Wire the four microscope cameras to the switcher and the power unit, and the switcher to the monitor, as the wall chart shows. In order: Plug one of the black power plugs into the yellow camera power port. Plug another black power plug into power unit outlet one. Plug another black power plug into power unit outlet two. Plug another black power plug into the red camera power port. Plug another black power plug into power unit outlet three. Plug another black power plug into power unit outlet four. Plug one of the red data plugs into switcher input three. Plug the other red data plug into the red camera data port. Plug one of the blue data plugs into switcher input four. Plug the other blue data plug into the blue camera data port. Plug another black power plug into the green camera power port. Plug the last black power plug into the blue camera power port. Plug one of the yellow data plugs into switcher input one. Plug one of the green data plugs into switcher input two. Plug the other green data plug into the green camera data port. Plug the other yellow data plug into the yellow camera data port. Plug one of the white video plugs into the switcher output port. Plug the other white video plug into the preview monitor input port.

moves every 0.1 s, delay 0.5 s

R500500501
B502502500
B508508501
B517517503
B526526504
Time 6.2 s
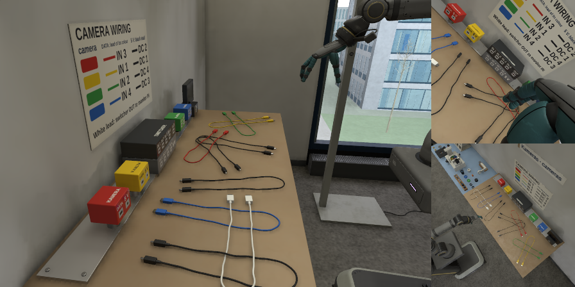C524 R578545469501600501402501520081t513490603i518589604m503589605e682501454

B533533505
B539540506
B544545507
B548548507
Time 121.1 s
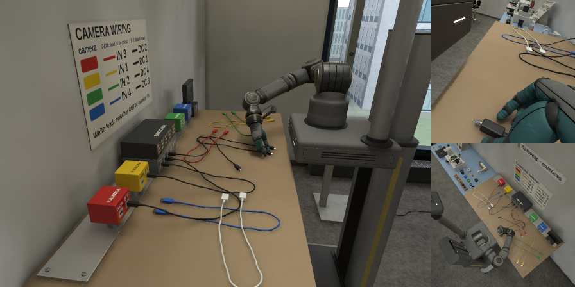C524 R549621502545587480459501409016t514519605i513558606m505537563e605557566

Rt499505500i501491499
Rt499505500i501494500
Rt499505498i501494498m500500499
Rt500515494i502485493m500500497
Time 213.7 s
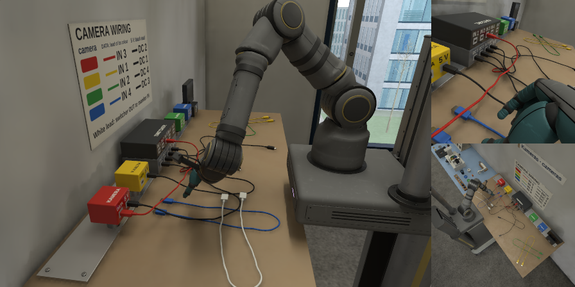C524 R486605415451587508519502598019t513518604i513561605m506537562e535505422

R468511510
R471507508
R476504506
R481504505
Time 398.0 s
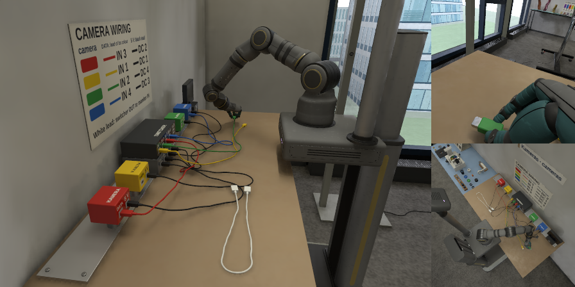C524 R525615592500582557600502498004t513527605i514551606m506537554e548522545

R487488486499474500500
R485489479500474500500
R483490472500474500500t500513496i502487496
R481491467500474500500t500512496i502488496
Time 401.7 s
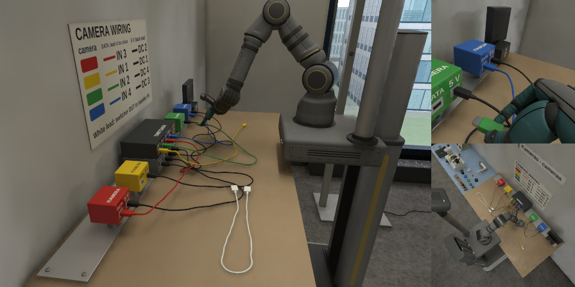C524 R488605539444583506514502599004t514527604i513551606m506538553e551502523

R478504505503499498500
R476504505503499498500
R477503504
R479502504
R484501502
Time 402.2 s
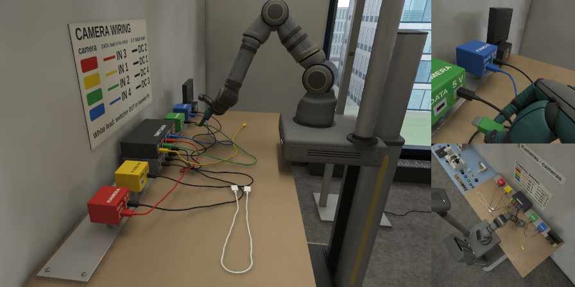C524 R485605539445583508514500599004t514527604i513551606m506538553e549503523

R488500502
R493500501
R496499501
hold
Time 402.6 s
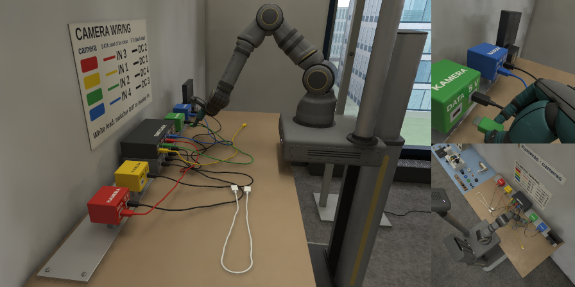C524 R479606541446584509513497599004t514527604i513551606m506538553e546506523

hold
hold
R499500501i502487495
Rt501512496i502486495
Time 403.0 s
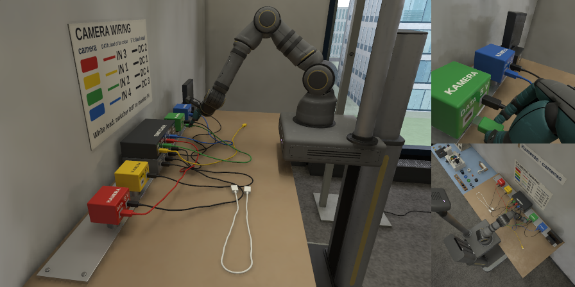C524 R475607541446584509513497599004t514527604i513551606m506538553e544508524

R498500502499500499500
Rt501513496
R497499501
R497499501
R496500501
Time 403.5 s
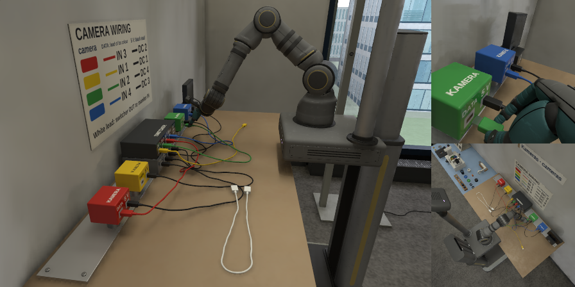C524 R475607541446584509513497599005t514527604i513550606m506538553e544509524

R496500501
R496500501
R496500501
R495500500500501500500
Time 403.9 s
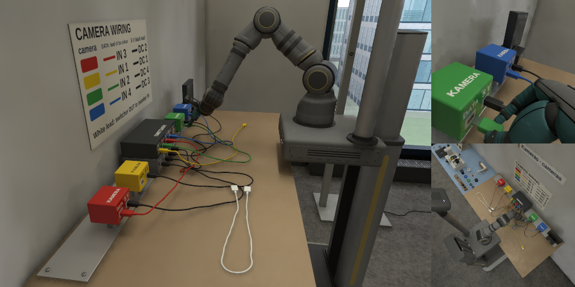C524 R474607541447584509513498599005t514527604i513550606m506538553e544509524

R495500500500502500500
R494501499500503500500t501514496i502486495
R493501499500503500500t502517494i503483493
R493501499500503501500t503520493i504481492
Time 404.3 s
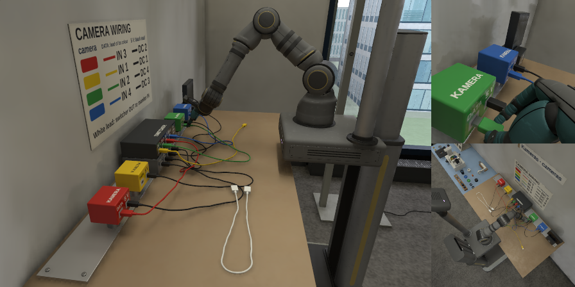C524 R473607542447584509513498599005t513527604i513550606m506538553e544509524

R492501500500503501500t504522491i504478490
R491501500t505524490i505476488
R490501500t506526489i506473487
R489501500
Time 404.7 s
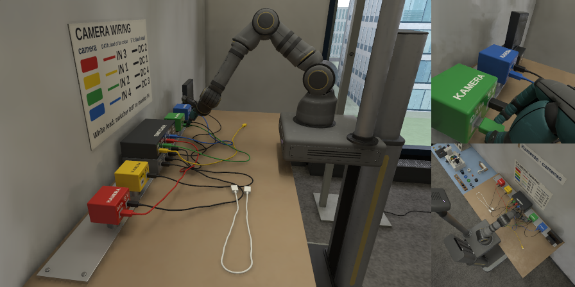C524 R472607541447584510515498599004t512527604i513550606m506538553e543510524

R489500500
Ri506473486
hold
R495500500
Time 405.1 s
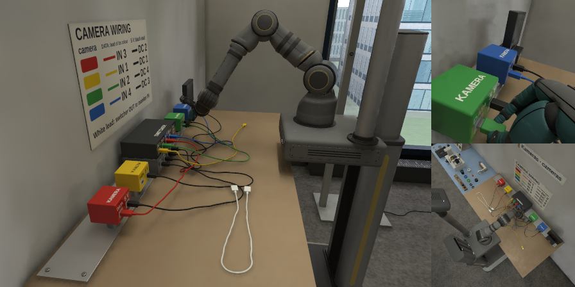C524 R472607542447584512518498598003t511529604i513551606m506538553e542511523

hold
hold
R497500500500498500500t508524489i505476487
R498500500500496500500e503499505
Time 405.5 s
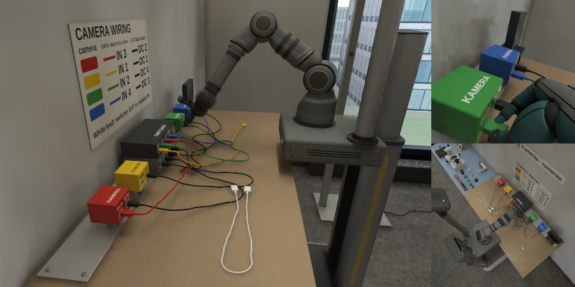C524 R470607542447584512518498598000t511530604i513549605m506538552e541512523

R500500501500494500500
R501499501500493500500
R502499501500493500500
R503499501500493500500
R503499501500494500500
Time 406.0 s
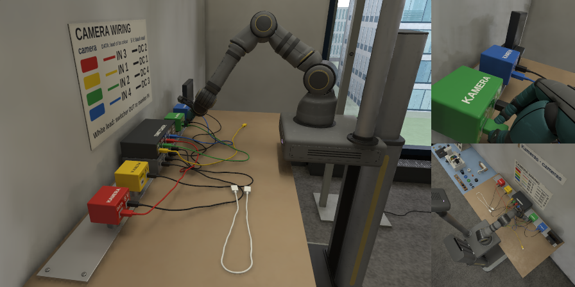C524 R470607542447584512518498598000t511530604i513549605m506538552e541512524

R503499502
R503498501499497500500
hold
Ri504477489
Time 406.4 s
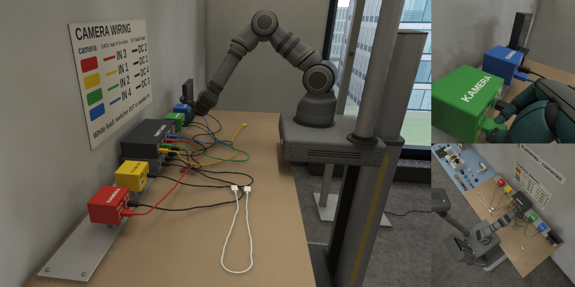C524 R470607542447584509512498599001t513529604i513548605m506538552e543511525

R502499501
hold
hold
Rt502519492i503482492
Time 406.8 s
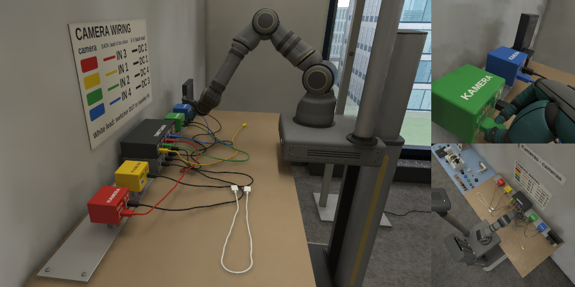C524 R471607542447584505506498600001t515529604i514548605m506538552e544510525

Rt500507498i500494498
Rt500499500i501501500
Rt500499500i501501500
Rt500499500i501502500
Rt500499500i500502500
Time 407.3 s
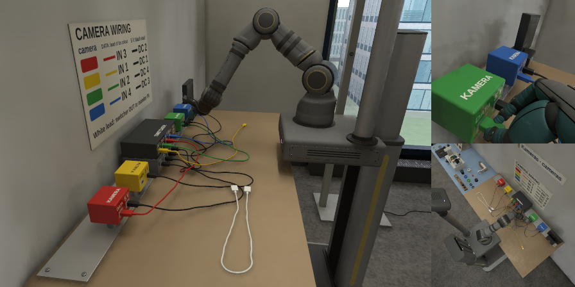C524 R471607542447584505506498600001t516529604i514548605m506538552e544509525

Rt500495500i500506500m500500502
Rt498493499i499507500m500499505
Ri499506500m500498506
Rt498497500m500499506
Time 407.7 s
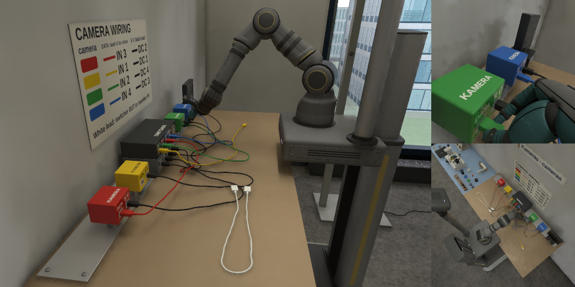C524 R471607542447584505506498600005t516526605i514550605m506538552e544509525

Ri499502500m500500505
Rt499500500
Rt499501500
hold
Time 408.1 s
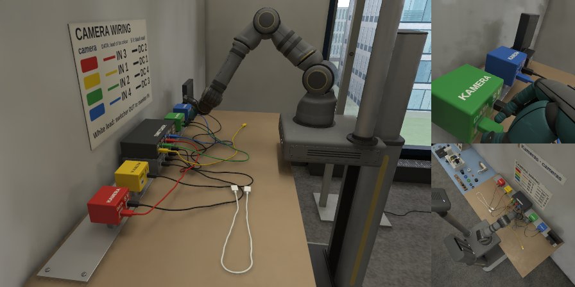C524 R471607542447584505506498600013t515521604i514556605m506537556e544509525

Rm499500501
hold
hold
R506494500t500498500i500502500
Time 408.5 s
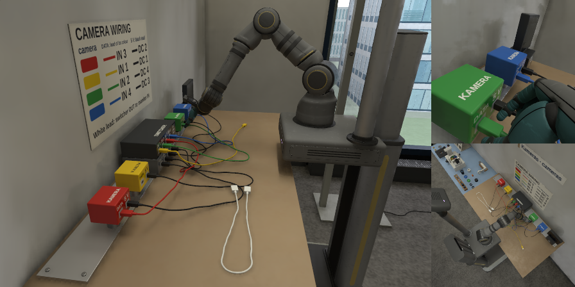C524 R471607542447584505506498600015t513520604i513559605m506536561e544509525

R512487499
R521479499500503500500i500501500
R527475500500506501500
R529479503500512501500
R529485506500518501500
R527491508500523501500
R526494509499525501500
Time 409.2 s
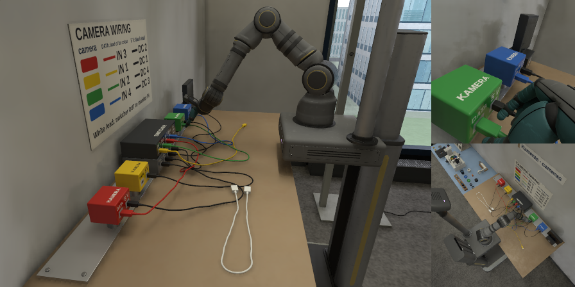C524 R473605542446584505506498600017t513519604i513560605m505536562e547506525

R525495510499526501500
R525495510499526501500
R525495510499526502500
R525496511500526502500
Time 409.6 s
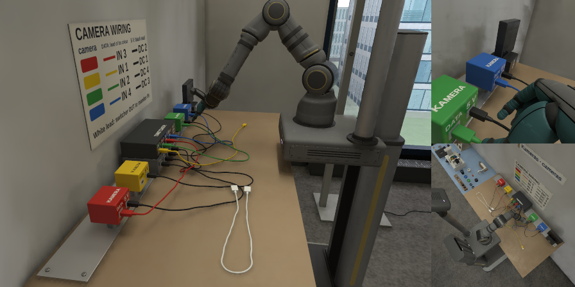C524 R482598543446584511518499598018t513518604i513560605m505536562e552501522

R525499513500526501500
R525502515500526500500
R525505517500526500500
R525507519500527500500
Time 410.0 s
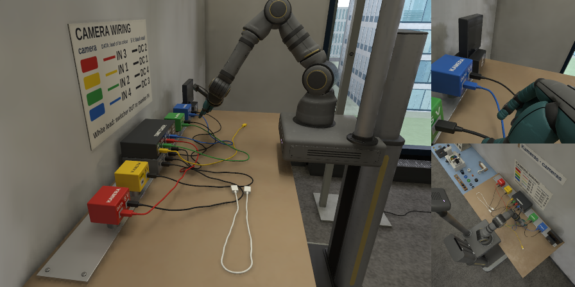C524 R489597545449583523541500591018t513518604i513560605m505536562e552501522

R525509520500527500500
R524509520500526500500
R525510520500526500500
R525509520500526500500
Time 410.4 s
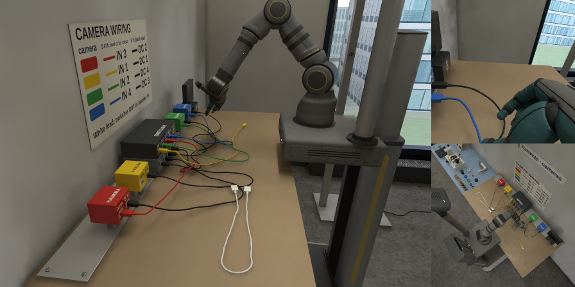C524 R498597550457582537567501575018t513518604i513560605m505536562e551502523

R525510520500526500500e497512517
R525510520500526500500
R525510520500526500500
R525510520500526500500
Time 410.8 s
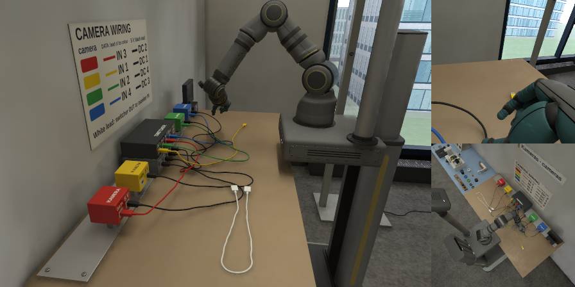C524 R507599556469582548585501553018t513518604i513560605m505536562e549505525

R524513519499526500500
R523515519500526500500
R522517518500526500500
R522517518500526500500
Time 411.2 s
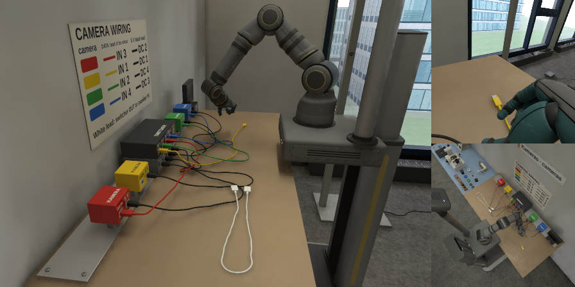C524 R514602561481582554595502532018t513518604i513560605m505536562e548507529

R522518518500526500500
R522518518500526500500
R520517517500524500500
R518515515500521500500
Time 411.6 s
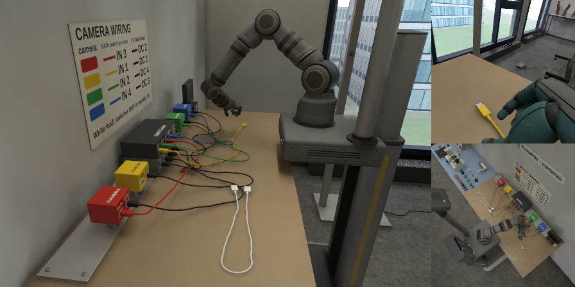C524 R522605567496582557600502504018t513518604i513560605m505536562e548511534

R514512512499516500500
R510508509500512500500
R506504505
R503502503
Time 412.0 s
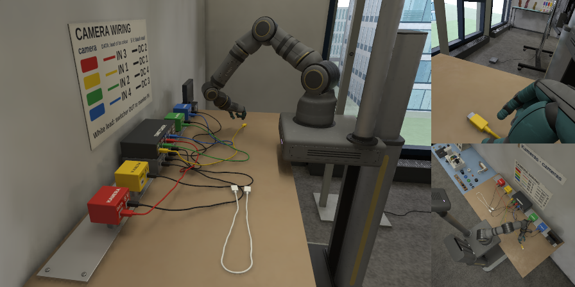C524 R530612572514582555596502474018t513518604i513560605m505536562e547519541

hold
hold
hold
R501505501499500500500
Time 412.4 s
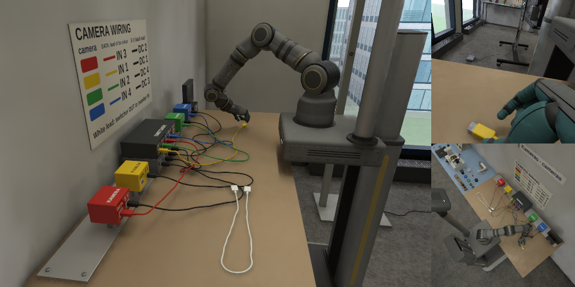C524 R534615575523582552591501458018t513518604i513560605m505536562e547522544

R502509502499499500500
R503513502
R502513502
R501512501
R500509501
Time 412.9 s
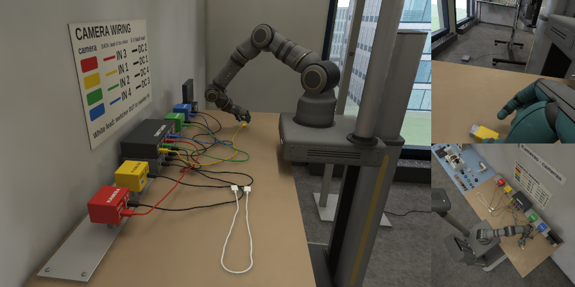C524 R535616576524582551589502455018t513518604i513560605m505536562e548523545

hold
R500503500
hold
Rt499500500
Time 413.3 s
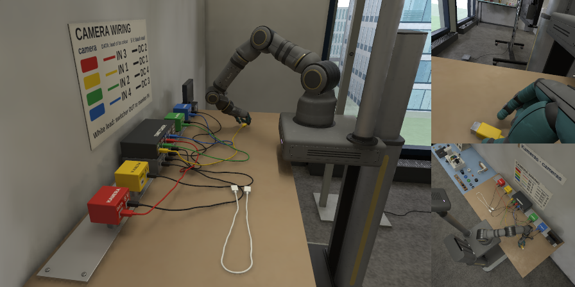C524 R536619577524583551590501456018t513518604i513560605m505536562e547525546

hold
hold
Rt499505500i500495500
hold
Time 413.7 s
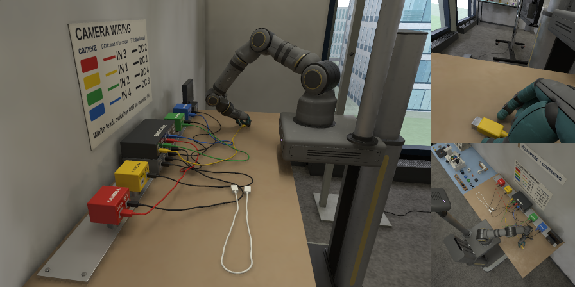C524 R536621577524583551590501456017t513518604i513560605m505536562e547526546

hold
Rt499504500i500494500
Rt499504500i500494500
Rt499504500i500494500
Rt499504500i500493500
Rt499505500i500493500
Rt499505500i500492499
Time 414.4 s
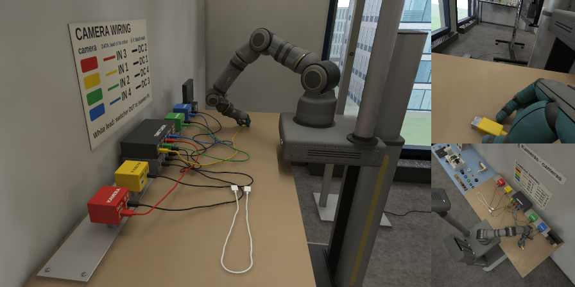C524 R536621577524583551590501456012t514522604i513557606m505536562e547526546

Rt500508497i501489496m500500499
Rt501517493i503481491m501500498
Rt502525489i505475487m501500497
hold
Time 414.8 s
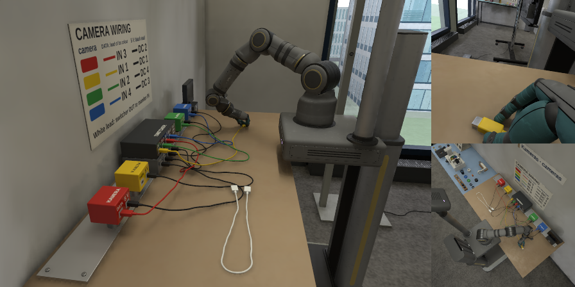C524 R536621577524583551590501456006t513526605i513552607m505536562e547526546

R501499500t502524490i505477489m500500497
R502493498m500500497
R505489493500503500500
R508485484500508500500t501517494i503483493m500500497
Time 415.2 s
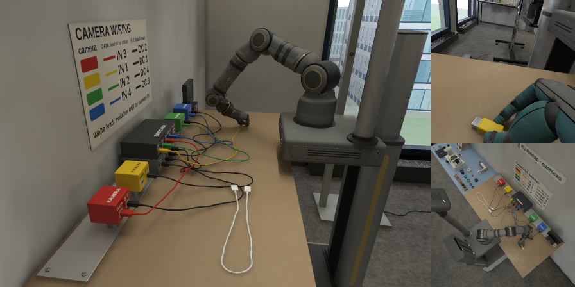C524 R536621577524583551590501456004t514526604i513549605m506536561e547526546

R510486475500514500500t500511497i502489496
R512489468499519500500m500500497
R513492464499522500500t500513496i502488496
R513493463500523500500t501516495i503485495m500501498
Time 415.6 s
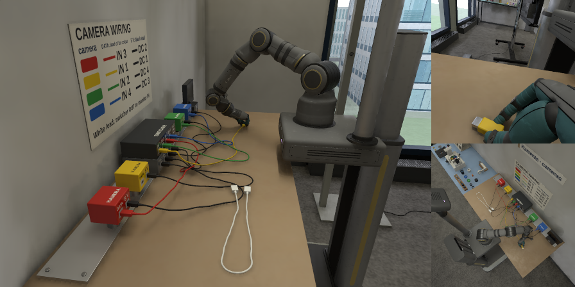C524 R536620577524583551590501456004t514527604i513549605m506536558e547526546

R513494464500522500500t502518493i503483493
R511495467500520500500t502520492i503480491
R509496472499517500500t502522492i503478490
R507497479499514500500t503524490i504476488e508497505
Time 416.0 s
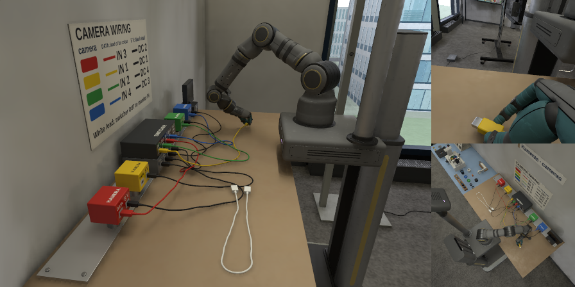C524 R540616567531583546581502442005t513526605i513549606m506537554e549521545

R505498486t504521492i502479490e507499506
R503499493500506499500t503514496i501486495m500501499
R501499497t503511496i502489496
hold
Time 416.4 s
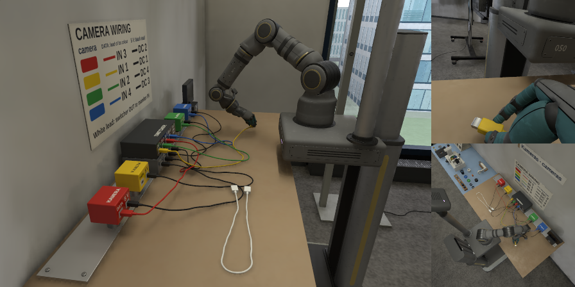C524 R544614557540583539567502426004t512527604i515549606m506537553e551518545

hold
Rt501512497
R500500500
B499503500
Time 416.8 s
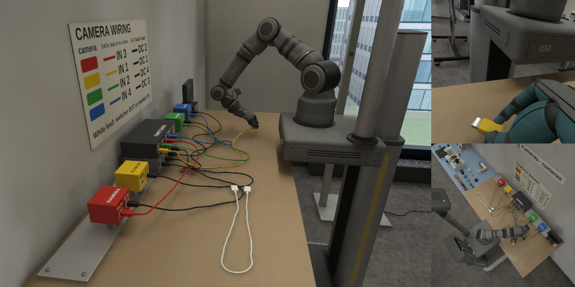C524 R545614553544583535560501420005t513526604i513550606m506538552e553517546

B497513500
B494528500
B491542500
B489553500
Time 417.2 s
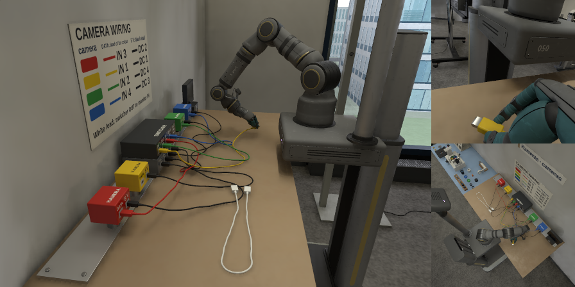C524 R545614553545583535560501420005t514526604i513550606m506538552e553517546

B487559500
B487562499
B487561499
B488556500
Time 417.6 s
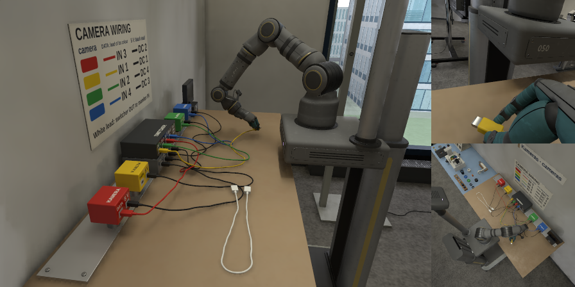C524 R545614546545583534560501420005t514526605i513550606m506538552e553518541

B490546500
B493533500
B496518500
hold
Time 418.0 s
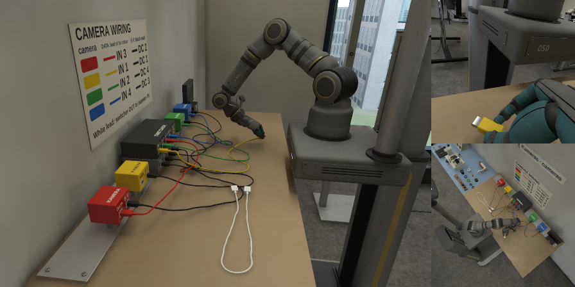C524 R547614518545583535560501420005t514526605i513550606m506538552e555518512

hold
hold
hold
hold
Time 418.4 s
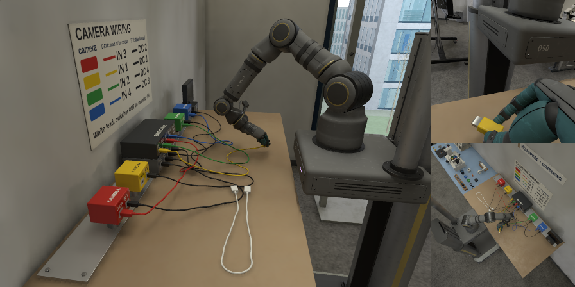C524 R548614503544583535560501420005t514526605i513550606m506538552e556517498

hold
hold
hold
hold
